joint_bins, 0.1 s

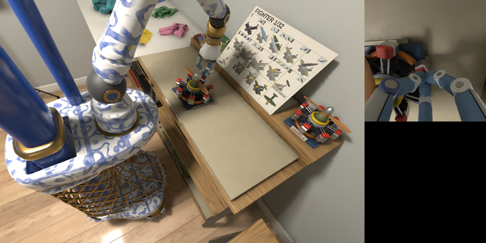R joints -1 24 11 105 -6 52 49, 499 78 946, 0 0 -100, 84 -55 0, 0, tips 0 -7 147, 7 4 147, -6 4 148. Torso joints 518. Base. Camera 36 -443 1451, 36 49 -80, 88 -47 10

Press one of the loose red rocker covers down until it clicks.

128 128 128 128 128 128 128 0 128 128 128 128 128 128 128 128 128 128 128 128 128
